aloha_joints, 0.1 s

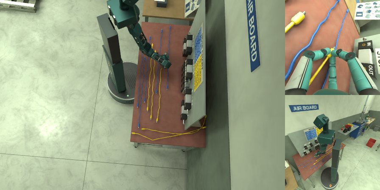R joints 53 18 55 26 -111 -52, 395 -139 36, 62 56 -55, 78 -46 42, 6, tips 0 -15 152, 4 2 150, -13 7 152. Torso joints 805. Base. Camera -346 -1001 2122, 15 26 -95, 90 -43 3
[0.926, 0.309, 0.951, 0.461, -1.933, -0.904, 0.04, 0.000, -0.015, 0.152, 0.004, 0.002, 0.150, -0.013, 0.007, 0.152, 0.805, 0.000, 0.000, 0.000]

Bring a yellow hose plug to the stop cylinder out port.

[0.927, 0.299, 0.990, 0.468, -1.960, -0.891, 0.00, 0.000, -0.010, 0.150, 0.002, 0.001, 0.149, -0.008, 0.004, 0.149, 0.805, 0.000, 0.000, 0.000]
